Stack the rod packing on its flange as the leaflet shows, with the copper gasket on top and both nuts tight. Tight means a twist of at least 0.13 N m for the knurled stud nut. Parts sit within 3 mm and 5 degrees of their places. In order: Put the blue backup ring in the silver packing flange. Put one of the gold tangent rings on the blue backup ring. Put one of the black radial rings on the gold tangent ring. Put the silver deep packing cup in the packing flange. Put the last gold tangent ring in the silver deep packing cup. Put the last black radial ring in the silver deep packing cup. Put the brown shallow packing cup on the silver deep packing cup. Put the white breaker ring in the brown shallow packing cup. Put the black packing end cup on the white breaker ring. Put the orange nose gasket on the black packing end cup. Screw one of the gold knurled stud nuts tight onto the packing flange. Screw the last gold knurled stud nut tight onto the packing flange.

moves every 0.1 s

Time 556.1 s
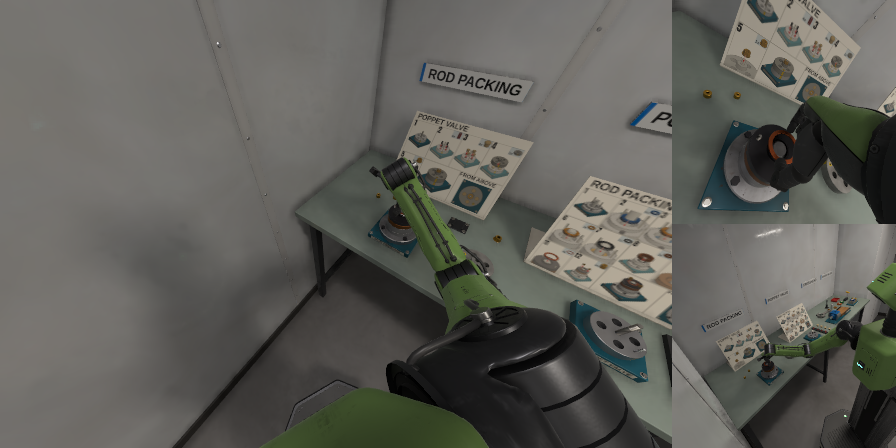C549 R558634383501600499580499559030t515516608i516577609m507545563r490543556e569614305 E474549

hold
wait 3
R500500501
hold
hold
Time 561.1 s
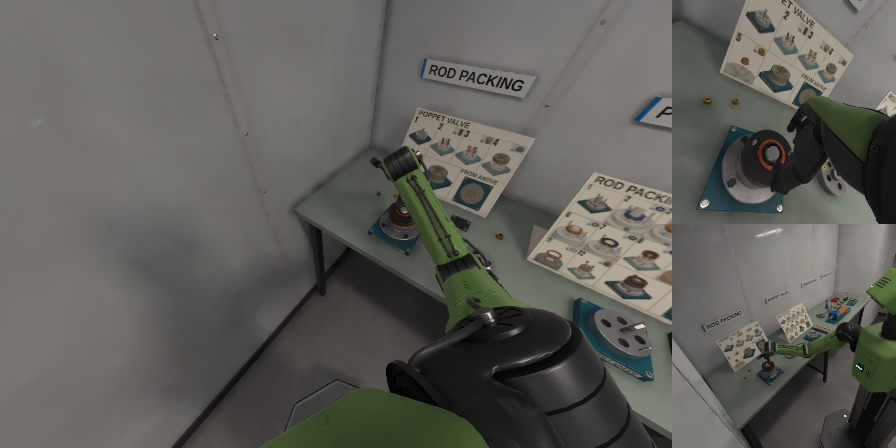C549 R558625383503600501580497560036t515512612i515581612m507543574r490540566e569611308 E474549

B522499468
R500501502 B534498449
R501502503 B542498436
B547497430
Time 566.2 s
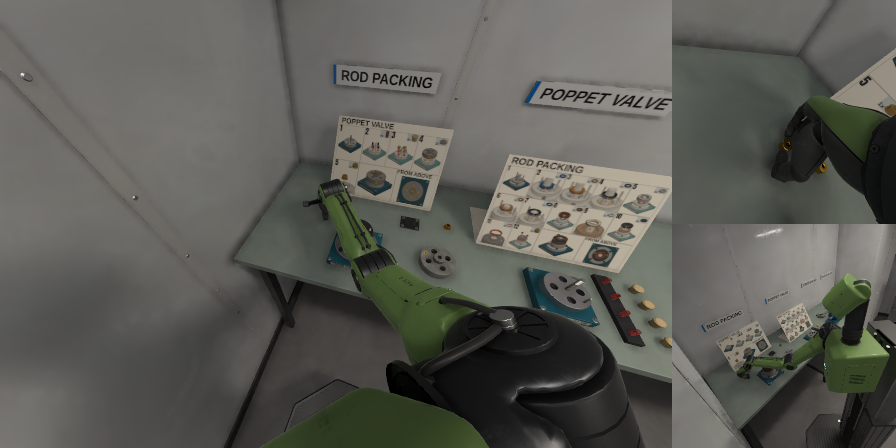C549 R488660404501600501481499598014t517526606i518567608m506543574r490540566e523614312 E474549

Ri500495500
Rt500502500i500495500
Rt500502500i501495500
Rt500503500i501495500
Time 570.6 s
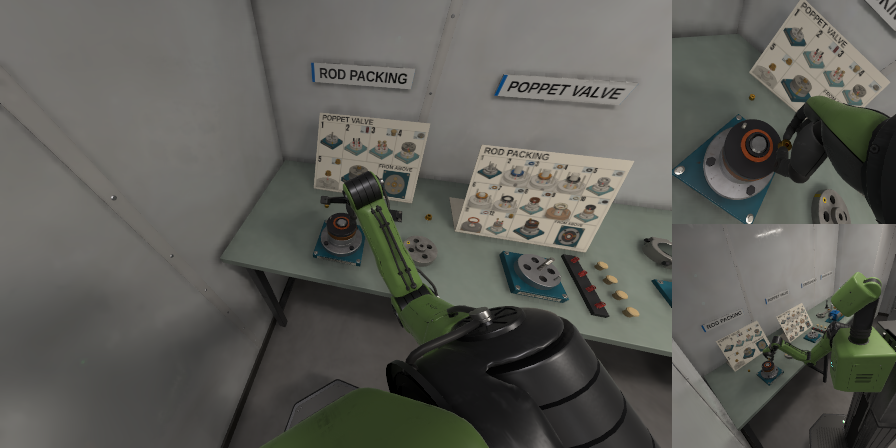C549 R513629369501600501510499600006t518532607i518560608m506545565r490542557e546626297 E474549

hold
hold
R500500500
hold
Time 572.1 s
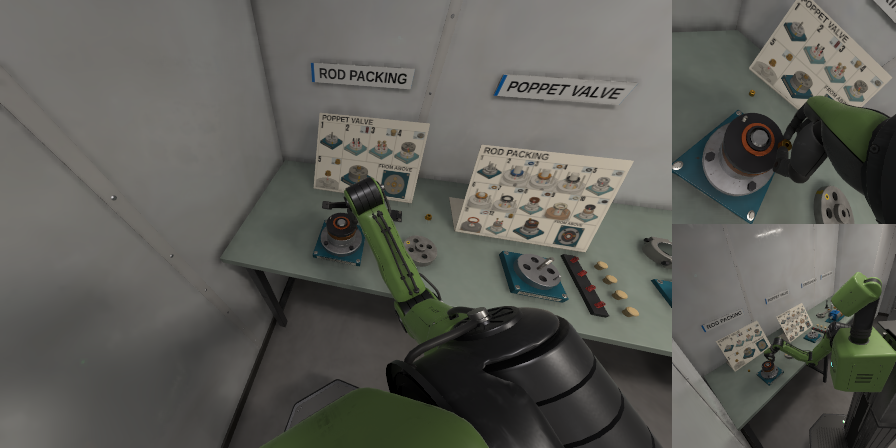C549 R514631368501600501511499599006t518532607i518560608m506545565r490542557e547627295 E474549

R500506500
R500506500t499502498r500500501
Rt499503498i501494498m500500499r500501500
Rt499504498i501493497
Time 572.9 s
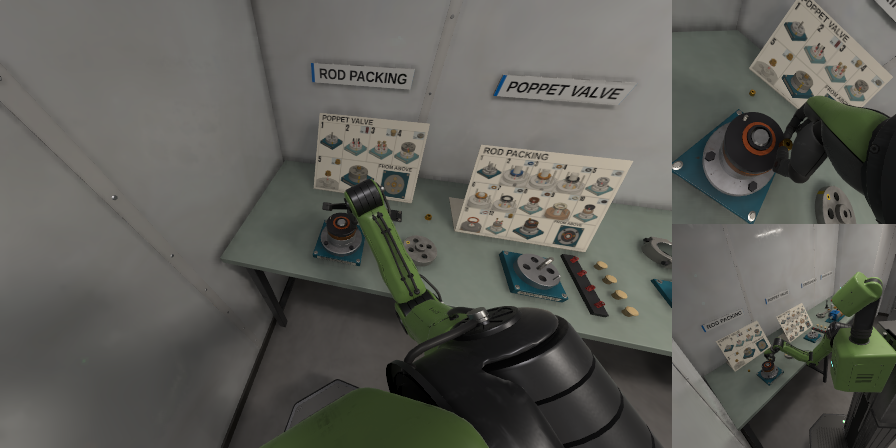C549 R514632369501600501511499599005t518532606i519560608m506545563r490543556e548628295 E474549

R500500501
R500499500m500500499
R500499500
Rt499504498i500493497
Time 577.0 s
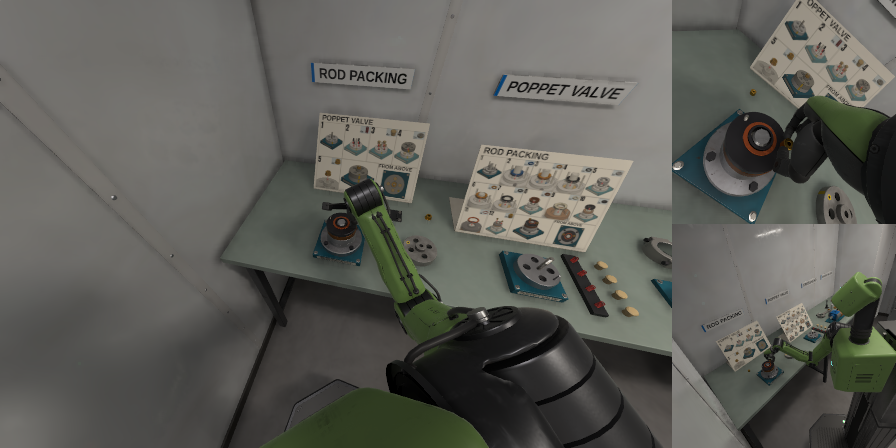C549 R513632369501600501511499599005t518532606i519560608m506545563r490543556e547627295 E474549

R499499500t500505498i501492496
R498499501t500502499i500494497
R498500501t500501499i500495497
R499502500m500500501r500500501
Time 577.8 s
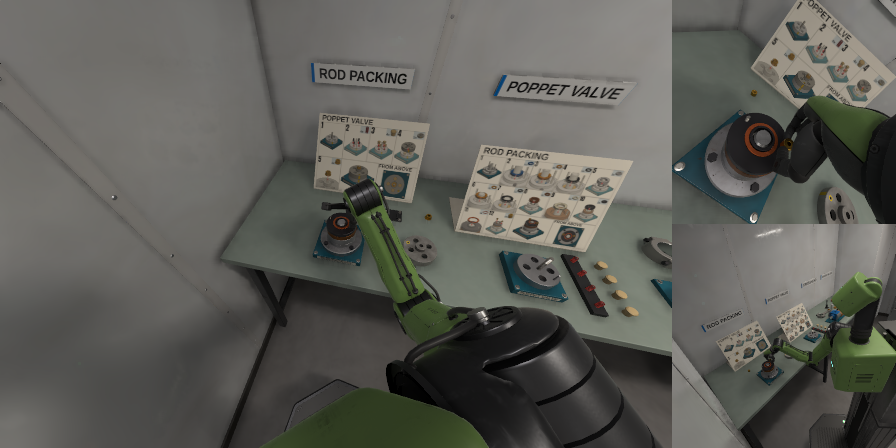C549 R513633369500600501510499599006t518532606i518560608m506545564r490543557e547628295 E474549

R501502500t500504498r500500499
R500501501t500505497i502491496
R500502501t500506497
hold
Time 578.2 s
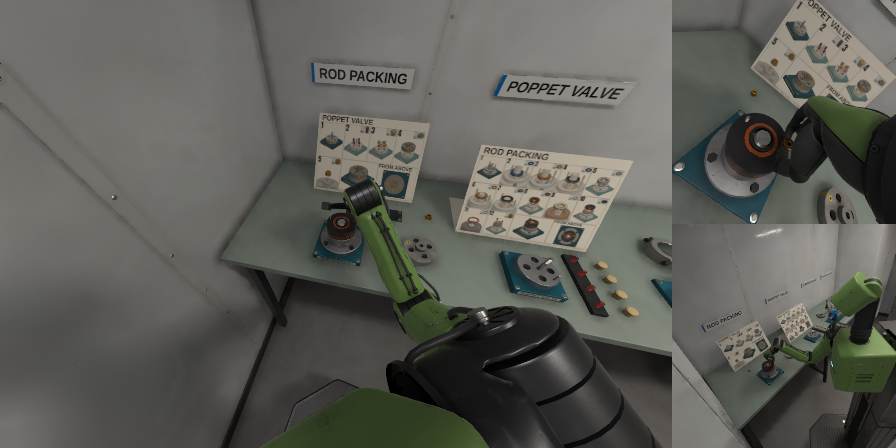C549 R513633369500600501510499599005t518532606i519560608m506545563r490543556e547628295 E474549

R500503501
R500504501
hold
R501502501
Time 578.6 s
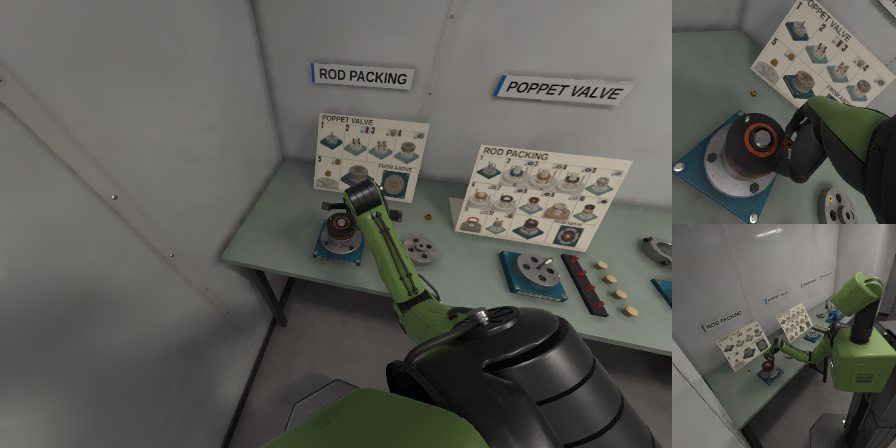C549 R513633369500600501510499599005t518532606i519560608m506545563r490543556e547628295 E474549

R502502502
R502501502500500499500
R502500500
R500499498t499503498i500493497
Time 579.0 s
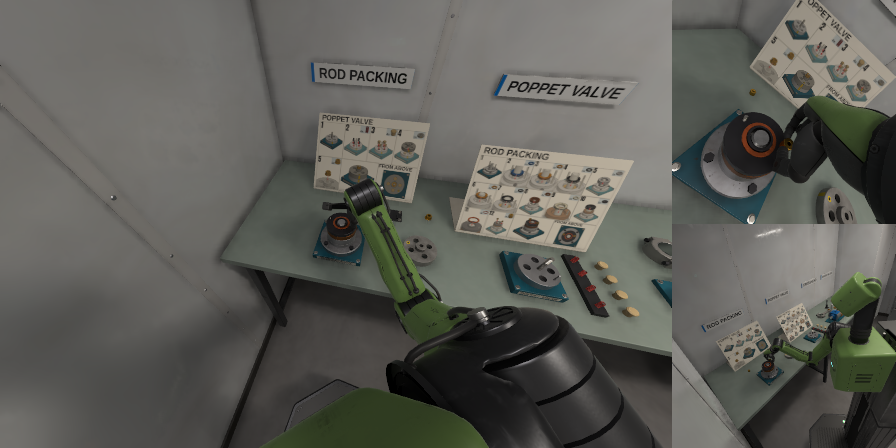C549 R514633369501600501510499599005t518532606i519560608m506545563r490543556e547627295 E474549

R499501498t499501499i500495498
R499503499m500500501r500500501
R500504500t499502499i501494497
hold
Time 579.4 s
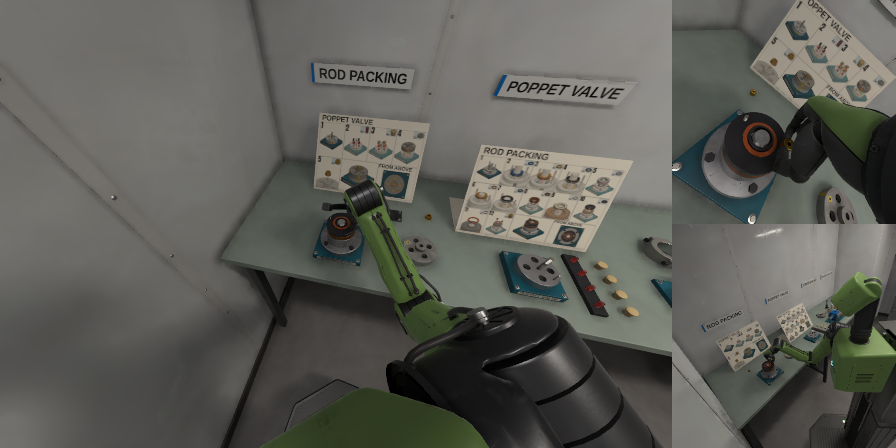C549 R514633369501600501510499599005t518532606i518560608m506545564r490543557e547628295 E474549

R500504499t500504498i502493496m500500499
R500502499500500500500i501492496r500500499
R500502499i501493496
Ri501492496
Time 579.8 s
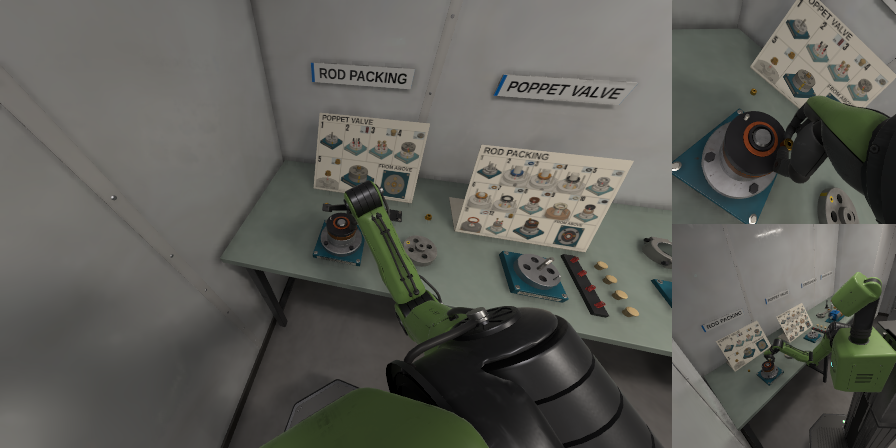C549 R514634369501600501510499599005t518532607i518560608m506545563r490543556e548628294 E474549

R500503500t500505497
Rt500506497i502491495
R500504500499500500500
hold
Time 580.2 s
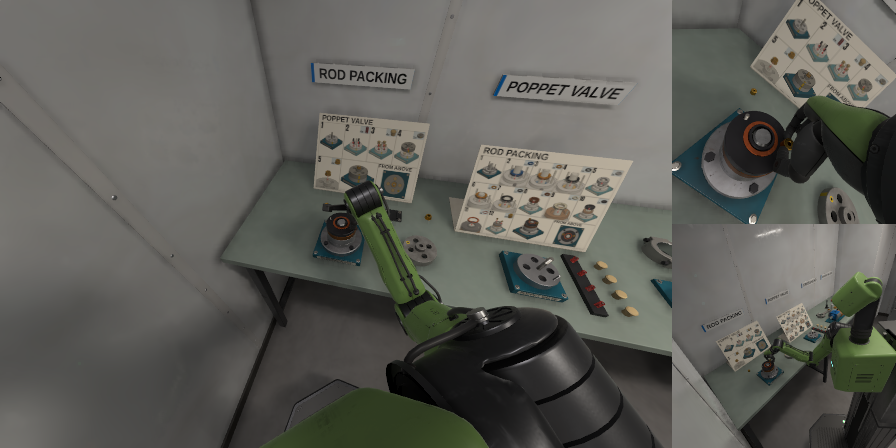C549 R514634370501600501510499599005t518532606i518560608m506545563r490543556e547628295 E474549

R500503500
hold
hold
hold
R500500500500500500500 B500500500
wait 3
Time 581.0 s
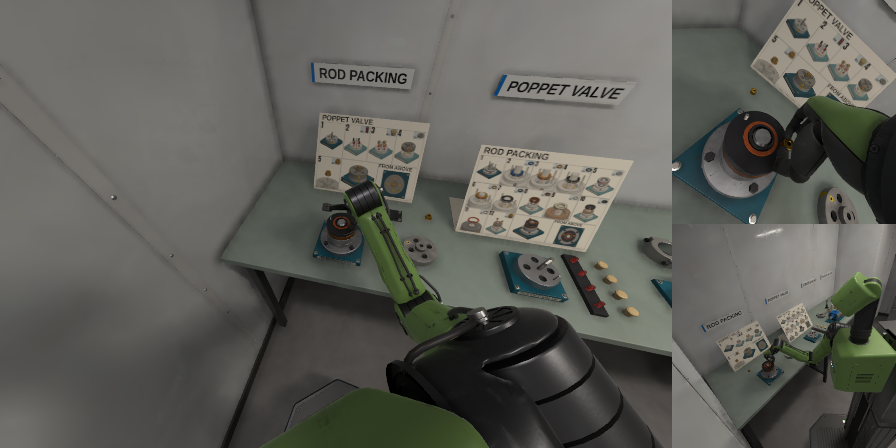C549 R514634369501600501510499599005t518532606i519560608m506545563r490543556e547628294 E474549

hold
Rt500504498i501493497
Rt500501499i500498499
Rt500499500i500501500
Rt500497500i500502500
Rt500496501i500504500
Rt500497500
Ri500503500m500499504r500499503
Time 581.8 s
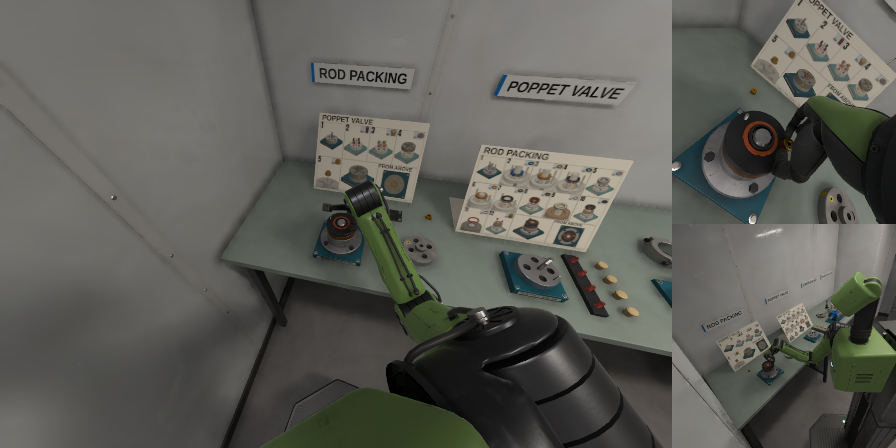C549 R514634369501600501510499599011t518528607i518564608m506545563r490543556e547628294 E474549

Ri499502500m500500506r500499505
R500499500m500500506r500499505
R500497500m500500506r500499506
R500495500m500499505r500499505
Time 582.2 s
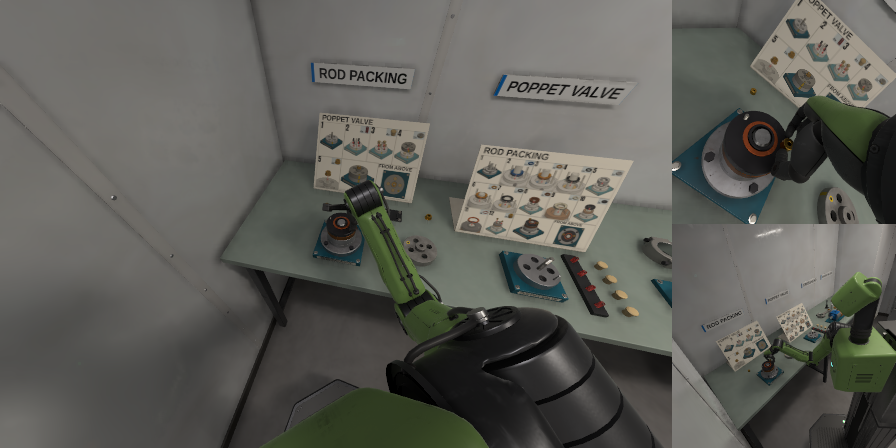C549 R514634369501600501510499599012t518528606i517566608m506544570r490541562e547628295 E474549

Rr500499504
Rm500500502
hold
hold
Rt500505500i501495500
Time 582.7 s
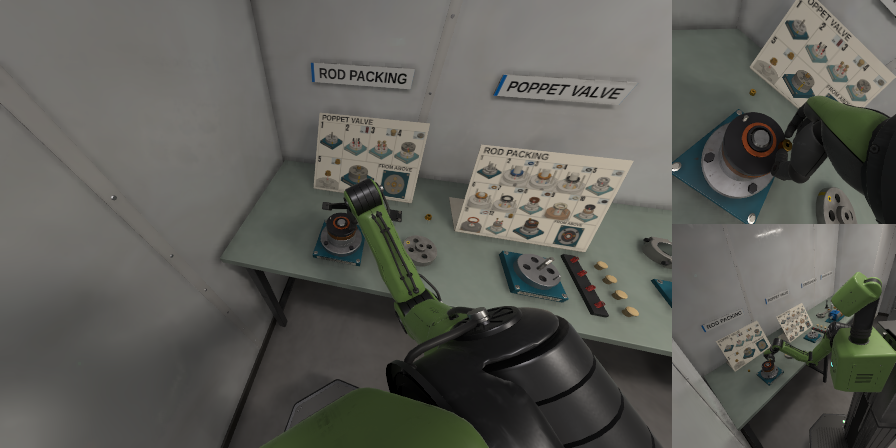C549 R514633369501600501511499599012t518528606i517566608m506543574r490540566e547627295 E474549

hold
Ri501495500
Rt499497500i500495500
Ri500497500
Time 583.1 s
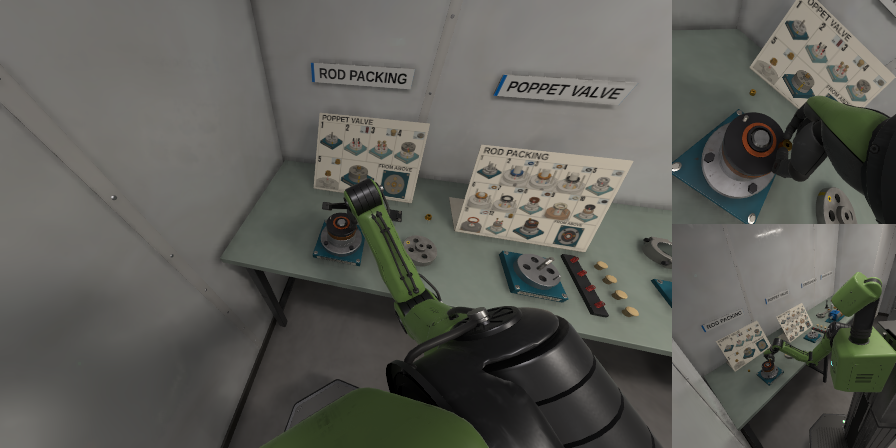C549 R514633369501600501510499599007t518530607i518560609m507544574r490540566e547627295 E474549

Rt500500499i500498499
R500500500t501504498i501496497m500500497r500500497
Rt501507497i501494496
Rm500500497r500500497
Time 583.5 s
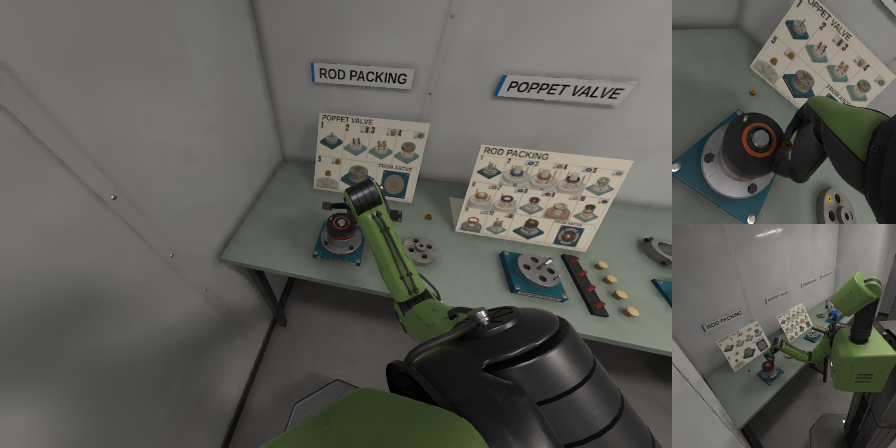C549 R514633369501600501511499599006t518531606i518560608m507544571r490540563e547627295 E474549

Rt500507497i501492496m500500497r500500497
Rm500500497
Rt500503498i501494497m500500497r500500497
Rt500502499i501495498m500500497r500501497
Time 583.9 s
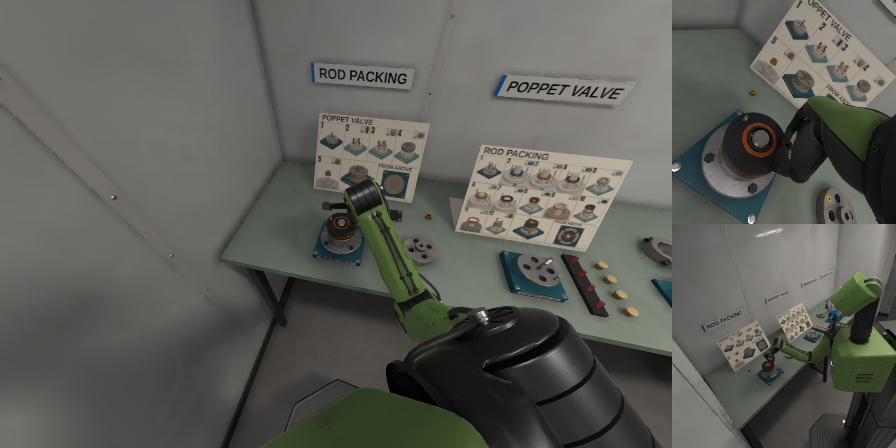C549 R514633369501600501510499599005t518532606i518560608m507544568r490540560e547627295 E474549

Rm500500497
Rm500501498
Ri501495497r500501499
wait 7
Rt500507497i501493497m500500501r500500501
Rt500500499i500502499m500500502r500500502
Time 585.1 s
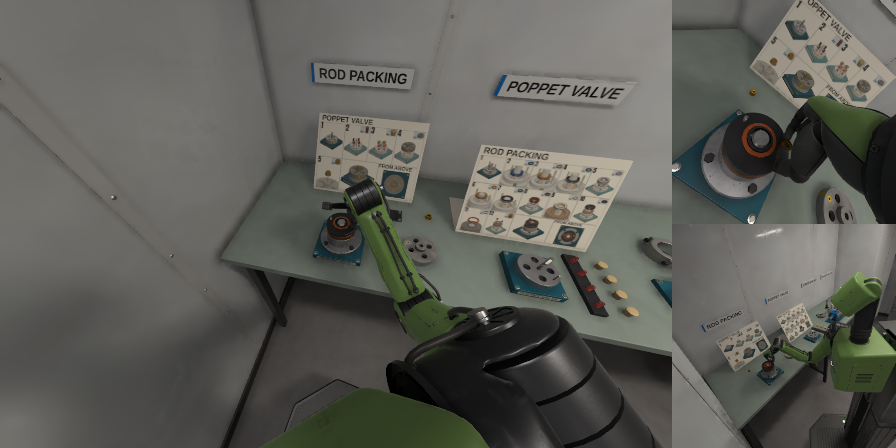C549 R514633369501600501511499599006t518532607i518560609m507545566r490542558e547627295 E474549

Rt500497500i500505500m500500503
Rt497498500i503504500m500500503r500499502
Rt493499500i507502500r500499502
Rt490502500i510498500m500500502r500499502
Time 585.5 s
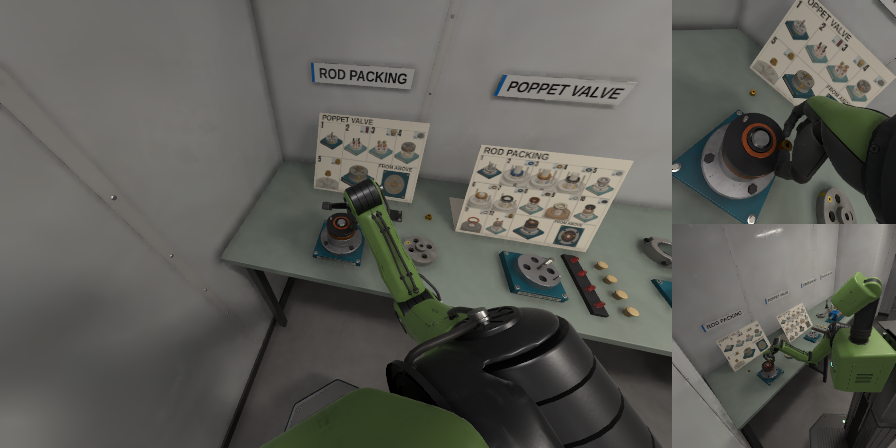C549 R514633369501600501510499599010t513530606i523564608m507544569r490541561e547627295 E474549

Rt491503500i509496500r500500502
Rt496504500i504494500m500500502
Rt502508498i497492498r500500501
Rt506511497i493490496r500500501
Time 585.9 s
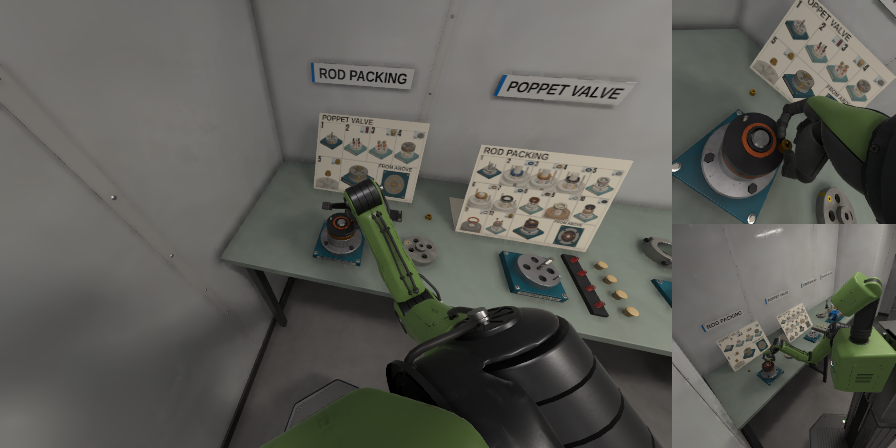C549 R514633369501600501511499599002t508533606i527556607m507544571r490541562e547627295 E474549

Rt508509497i494492496
Ri497494497
Rt507508497i497494497m500500501r500500501
Rt508508496
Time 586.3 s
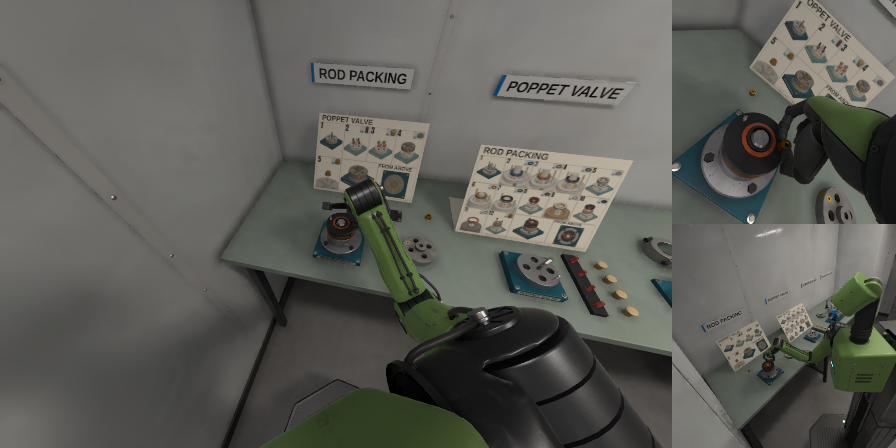C549 R514633369501600501510499599002t510533607i526557608m507544571r490541563e547627295 E474549

Ri496494496
Rt508509495i496493495
Rt507509495i496493495
Rt506509494
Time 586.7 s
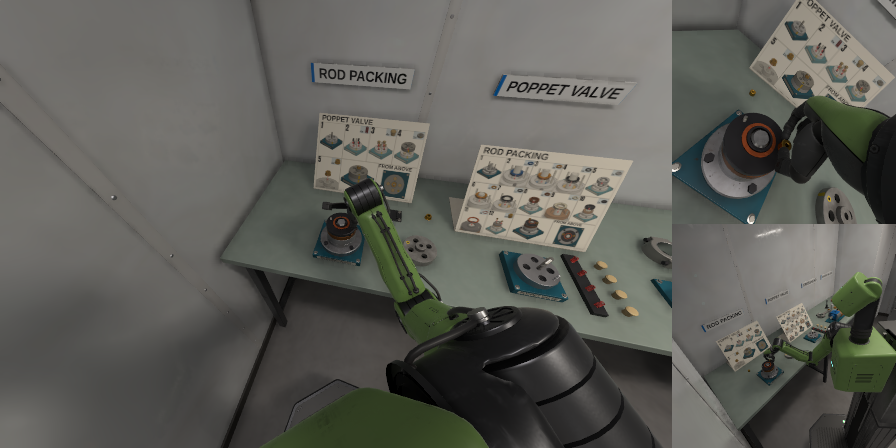C549 R514633369501600501510499599005t517532608i520560609m507544572r490541564e547627295 E474549

Rt505510495
Rt502499499i499500499
Ri499503500
Rt501497499i499505500
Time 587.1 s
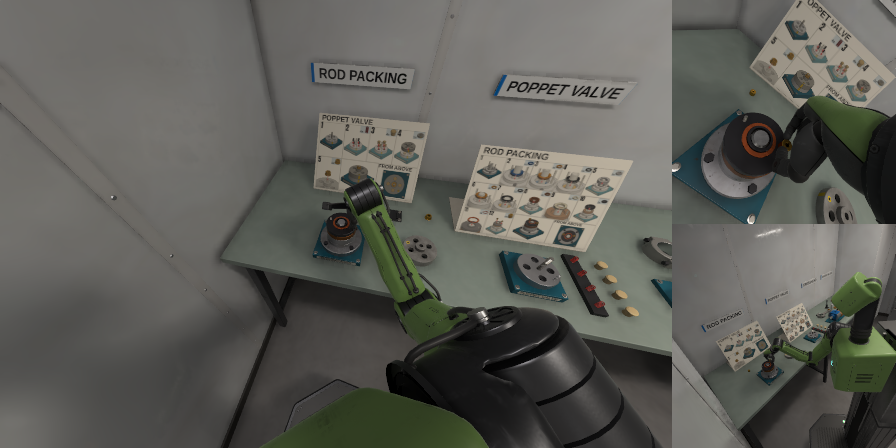C549 R514633369501600501510499599007t519531607i518562609m507544572r490541564e547627295 E474549

Rt499498499i500504500
R500500500t494499500i504502500
Rt489501501i509498500
Rt488502501i511496500
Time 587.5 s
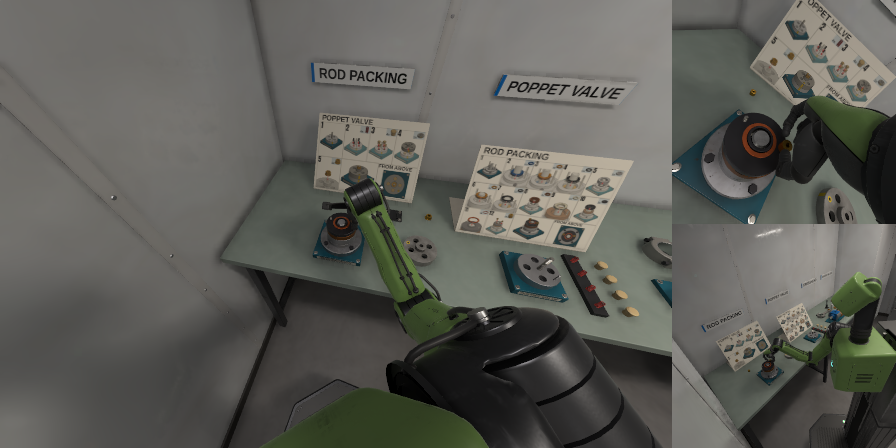C549 R514633369501600501510499599009t511530607i525564609m507544572r490541564e547627295 E474549

Rt493504500i507495500
Rt500507498i500493498
Rt505510497i495490496
Rt507511497i494490496
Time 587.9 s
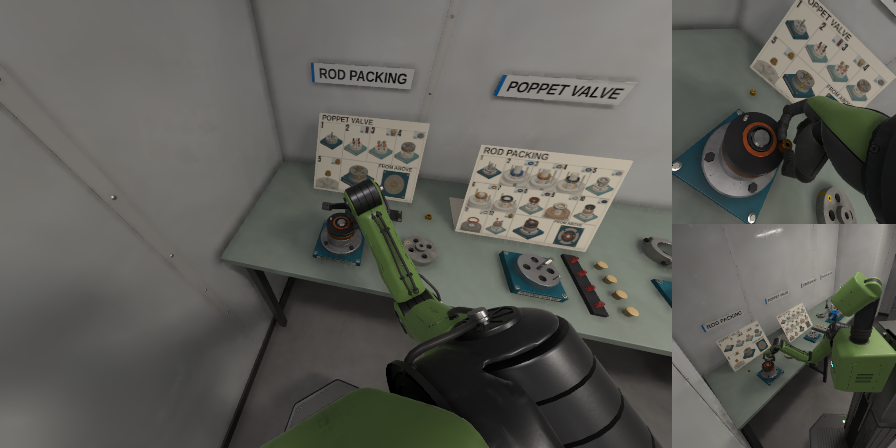C549 R514633369501600501510499599001t508534607i527555607m507544572r490541564e547627295 E474549

Rt508508498i496494498
Rt507508497
Rt508508496i496494496
Ri496494496
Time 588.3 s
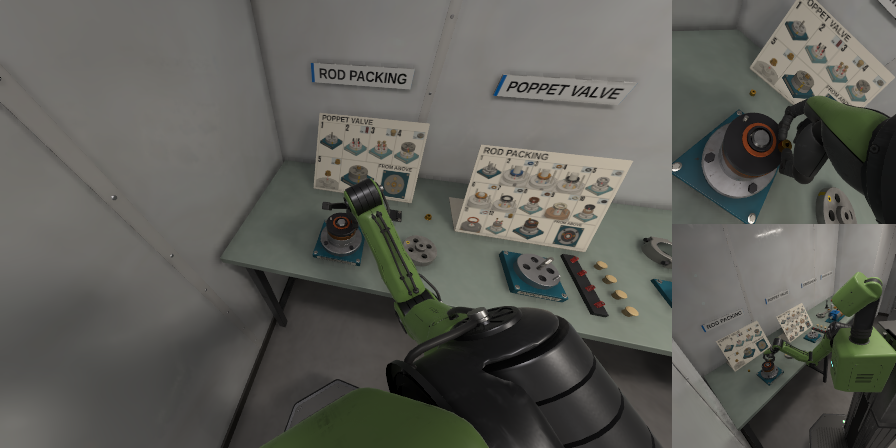C549 R514633369501600501510499599002t511533608i525557608m507544572r490541564e547627295 E474549

Rt508508495i496494496
Rt508509495i496494496
Ri496493495
Rt505509495
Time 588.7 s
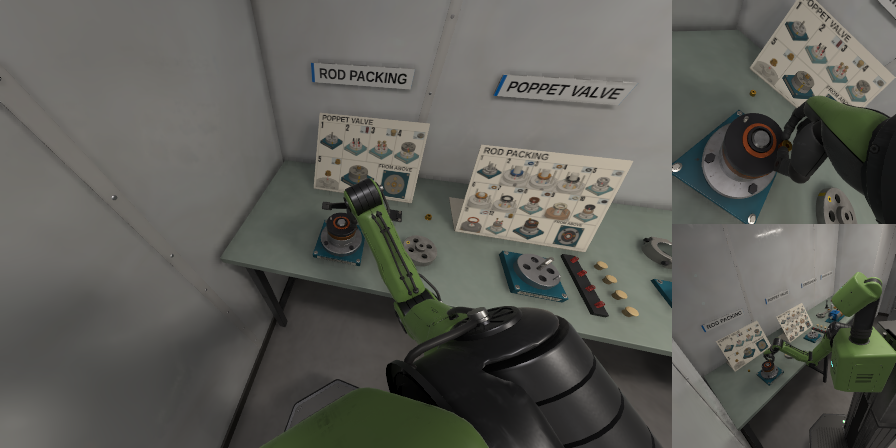C549 R514633369501600501510499599005t518533608i519560609m507544572r490541564e547627295 E474549

Rt504510495i499491496
Rt501499499i500501500
Rt500497499i499505500
R500501500t499497499
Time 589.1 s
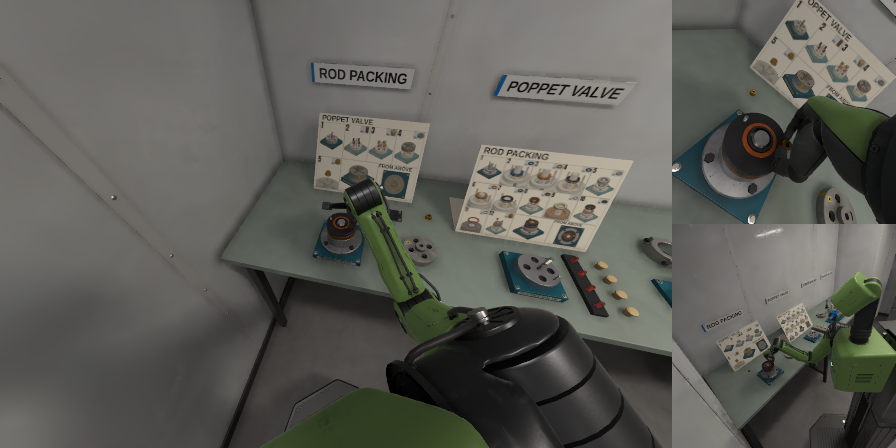C549 R514633369501600501510499599008t520531606i518563609m507544572r490541564e547627295 E474549

Rt495498500i503503500
Rt491500500i508500499
Rt488502500i511497499
Rt490503500i508496500
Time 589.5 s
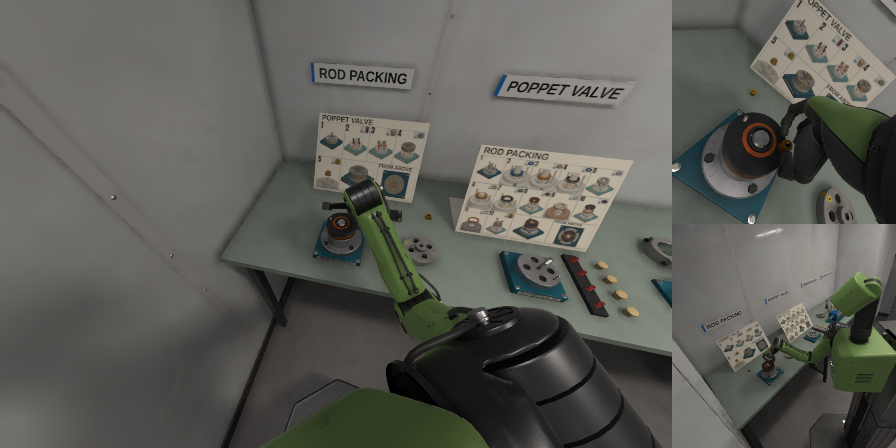C549 R514633369501600501510499599008t509530606i527563608m507544572r490541564e547627295 E474549

Rt497505500i503494500
Rt503508499i497491498
Rt507511497i494489496
Rt508509497
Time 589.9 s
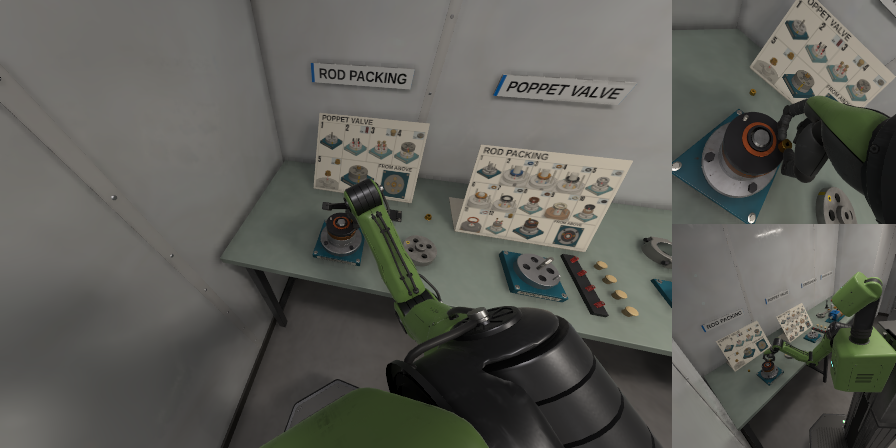C549 R514633369501600501510499599001t508534607i526555608m507544572r490541564e547627295 E474549

hold
Rt507508496i496494496
Rt508508496
Ri495494496
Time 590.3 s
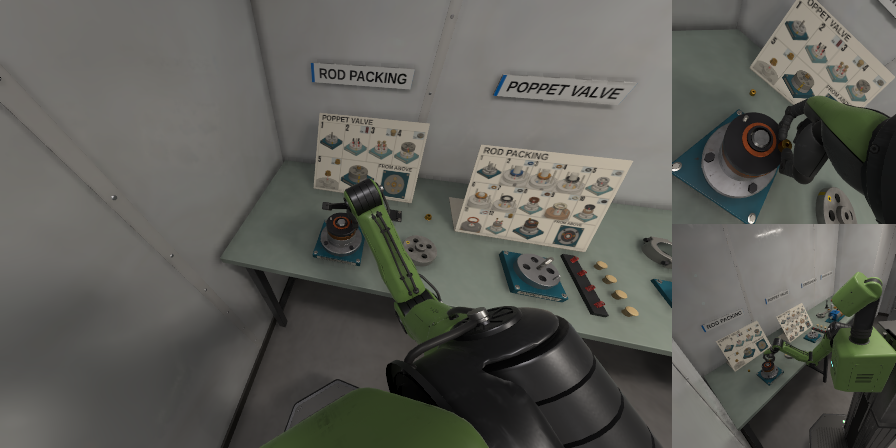C549 R514633369501600501510499599002t511533608i525557609m507544572r490541564e547627295 E474549

Rt508508495i495494496
Rt508509495
Ri498492495
Rt505510494
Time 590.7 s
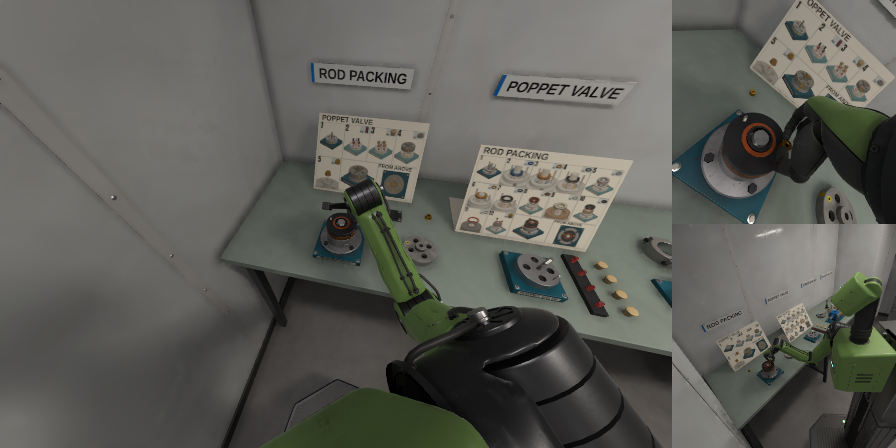C549 R514633369501600501510499599005t518532607i519560609m507544572r490541564e547627295 E474549

Rt501499499i498501499
Rt501498499i498503500
Rt501497499i499505500
Rt498498500i501504500
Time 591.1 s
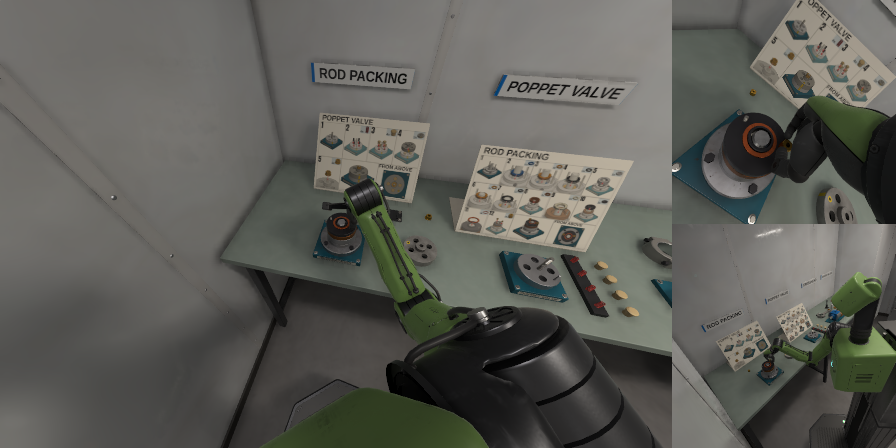C549 R514633369501600501510499599009t519530606i518564609m507544572r490541564e547627295 E474549

Rt493500500i506501500
Rt489501500i510498500
Rt489502500i510496500
Rt494504500i505495499
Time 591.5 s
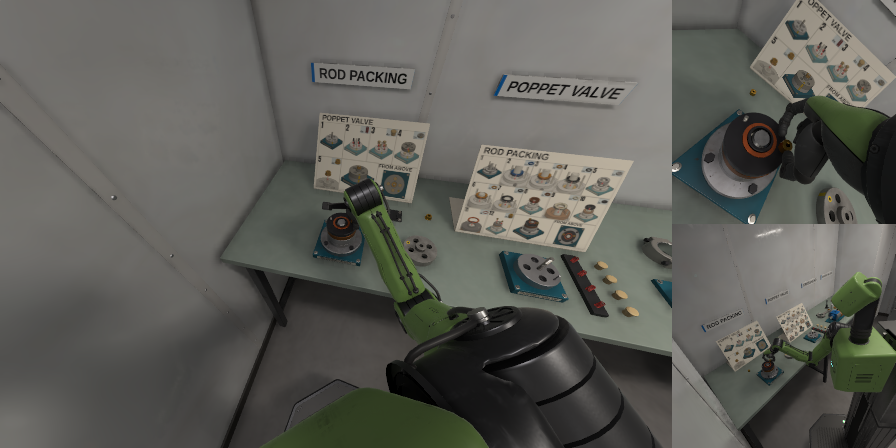C549 R514633369501600501510499599007t507531606i529562609m507544572r490541564e547627295 E474549

Rt501507499i499492498
Rt506511497i495490496
Rt507511496i494490496
Rt507508497i496494497
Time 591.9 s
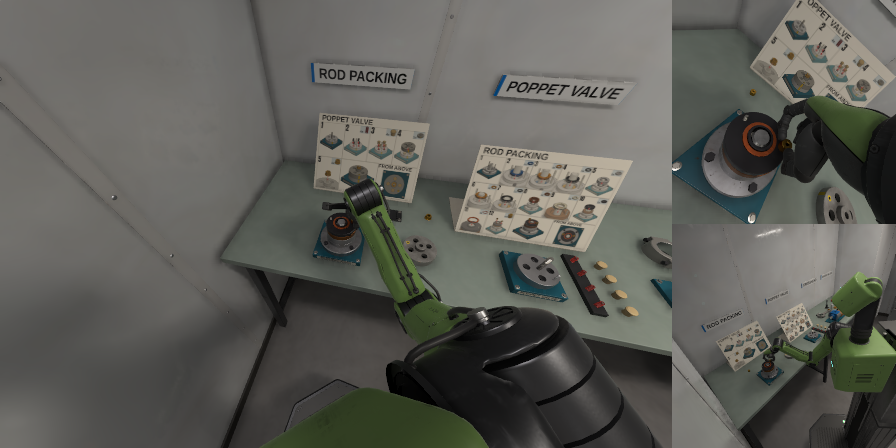C549 R514633369501600501510499599001t509534607i526556608m507544572r490541564e547627295 E474549

Rt507508497i496494497
Rt508508496
Rt508508496i496494496
Rt508508495i496494496
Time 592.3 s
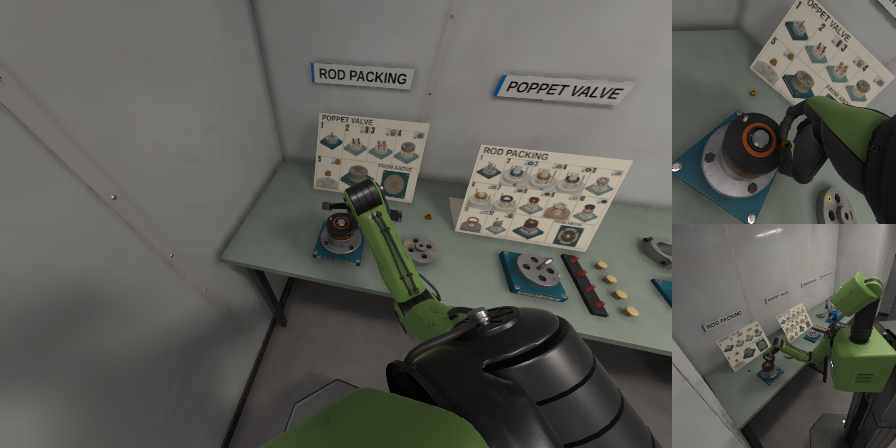C549 R513633369501600501510499599003t513533608i524558609m507544572r490541564e547627295 E474549

Rt508509495i496493496
Rt507509495i497492496
hold
Rt504510495
